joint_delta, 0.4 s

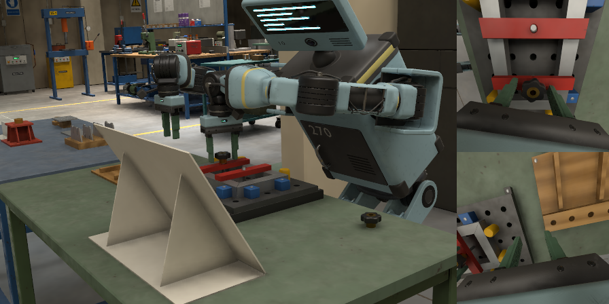R joints 132 48 -83 96 98 -103 49, 538 -270 146, 0 0 -100, 1 -100 0, 46. L joints 132 5 -89 84 99 -93 157, 497 -45 104, 0 0 -100, 98 -22 0, 60. Torso joints 306. Base. Camera 1335 1242 465, -54 -81 -22, -83 56 -5

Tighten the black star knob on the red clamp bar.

L499501500501499501533460 B500500500
